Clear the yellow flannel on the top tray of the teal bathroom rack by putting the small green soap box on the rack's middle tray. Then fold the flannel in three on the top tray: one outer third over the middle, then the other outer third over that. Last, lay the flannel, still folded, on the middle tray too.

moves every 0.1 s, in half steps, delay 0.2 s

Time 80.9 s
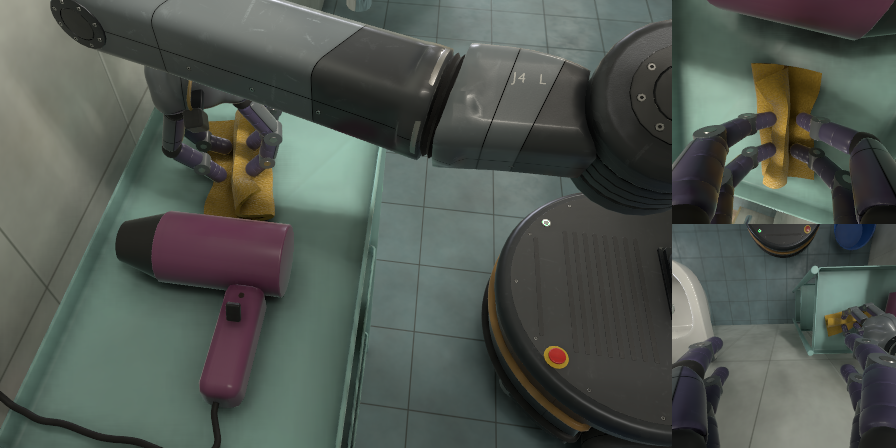C554 R476564431500600500485500401151t522413676i522587676m478587676r478413676e567516486 L466633372515599501401515493020t522522673i522483672m478482672r478516672e549569320

L496502498500500498500t500508502i500488503m500489503r500512503
L496502500500500498500t500507503i500492503m500492503r500509503
L496502500500500498500t500506502r500508502
L496504500500500498500r500507503
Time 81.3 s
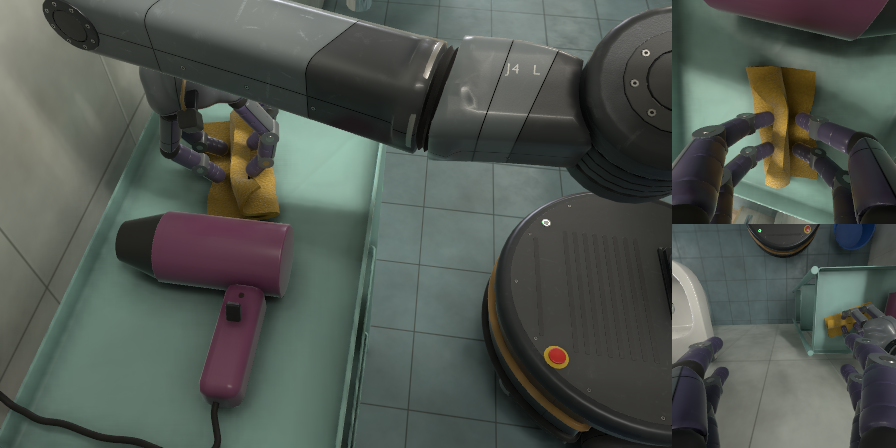C554 R476564431500600500485500401151t522413676i522587676m478587676r478413676e567516486 L465633372516599501402516493028t522524674i522477674m478476675r478522674e548569322

Lt501505502
L498506498r500506502
Lt501505502
L498508498500500498500r500506502
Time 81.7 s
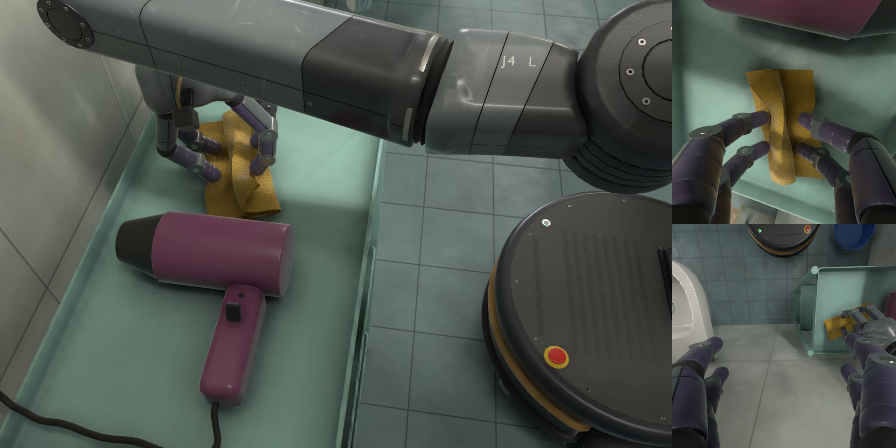C554 R476564431500600500485500401151t522413676i522587676m478587676r478413676e567516486 L465632372517599501402517493035t522527675i522472676m478472676r478527676e548568323

Lt500505501
L500508498
hold
Lt499504501r500505501
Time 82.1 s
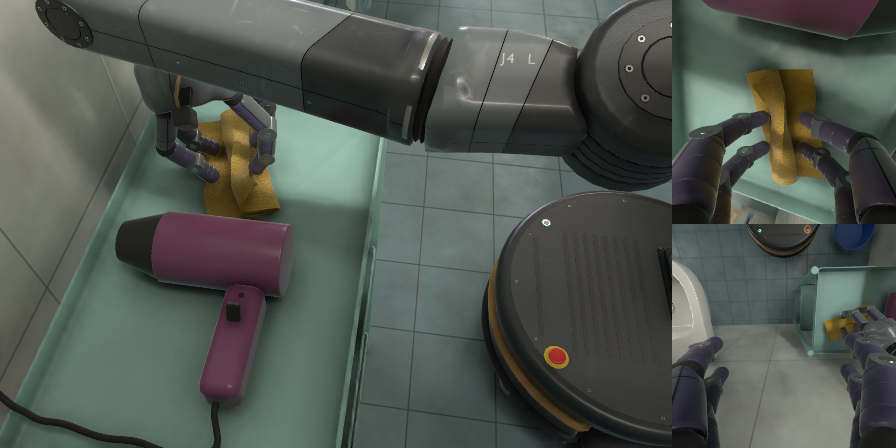C554 R476564431500600500485500401151t522413676i522587676m478587676r478413676e567516486 L464632372517599501402517493036t523528676i522472676m478472676r478528676e548568324

hold
hold
Lt500503501r500505501
hold
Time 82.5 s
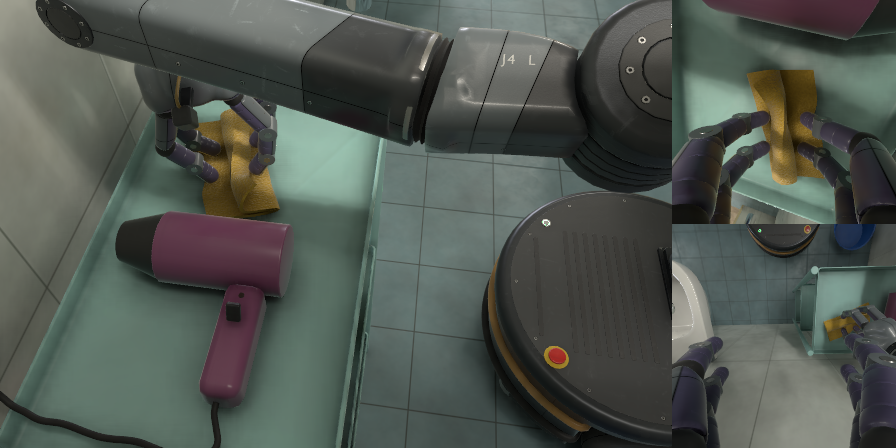C554 R476564431500600500485500401151t522413676i522587676m478587676r478413676e567516486 L465632372517599501402517493037t522529676i522472676m478472676r478528676e548568323

hold
Lt500502501
hold
hold
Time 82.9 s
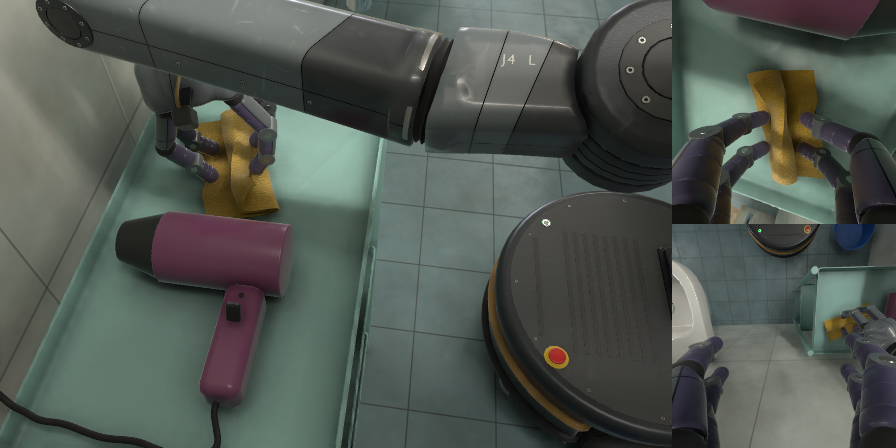C554 R476564431500600500485500401151t522413676i522587676m478587676r478413676e567516486 L465632372517599501402517493037t522529676i522472676m478472676r478528676e548568323

hold
hold
hold
hold
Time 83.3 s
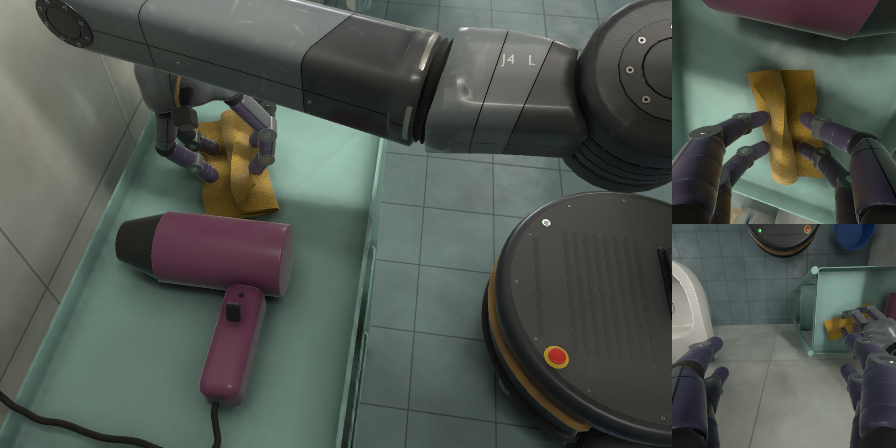C554 R476564431500600500485500401151t522413676i522587676m478587676r478413676e567516486 L465632372517599501402517493037t522528676i522472676m478472676r478528676e548568323

hold
hold
hold
Lt500502501
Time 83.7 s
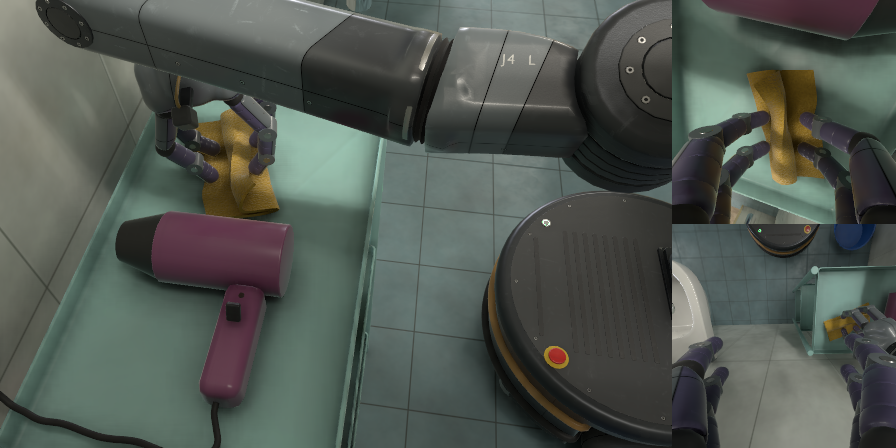C554 R476564431500600500485500401151t522413676i522587676m478587676r478413676e567516486 L465632372517599501402517493037t522528676i522472676m478472676r478528676e548568323

Lr500504500
Lt500501500
hold
Lr500503501
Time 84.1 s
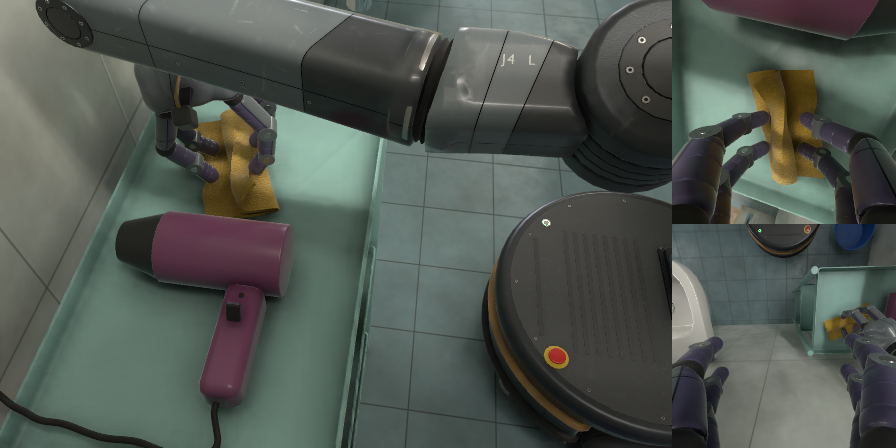C554 R476564431500600500485500401151t522413676i522587676m478587676r478413676e567516486 L464632372517599501402517493037t522528676i522472676m478472676r478528676e548568323

hold
hold
hold
hold
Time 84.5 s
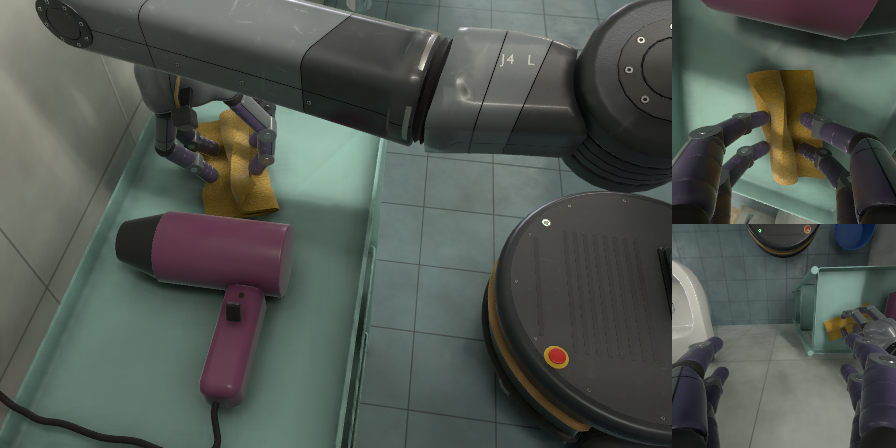C554 R476564431500600500485500401151t522413676i522587676m478587676r478413676e567516486 L464632372517599501402517493036t522528676i522472676m478472676r478529675e548568323

Lr500502502
hold
hold
hold
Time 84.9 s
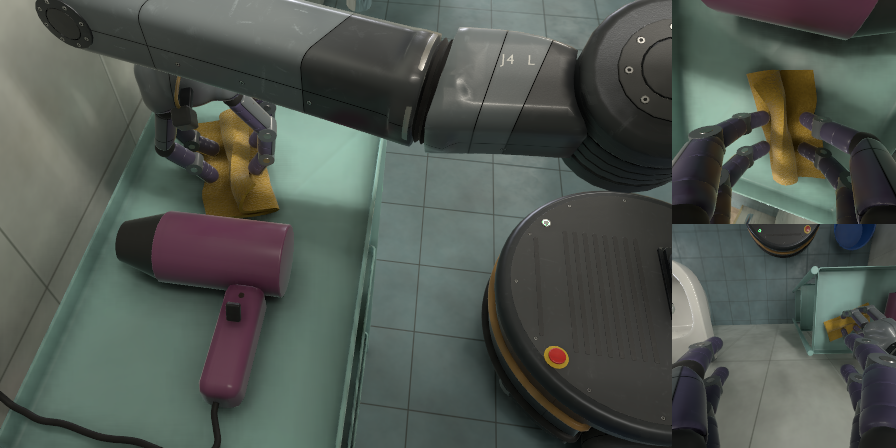C554 R476564431500600500485500401151t522413676i522587676m478587676r478413676e567516486 L464632372517599501402517493036t522528676i522472676m478472676r478529676e548568323

Lt500502501
hold
Lr500502501
hold
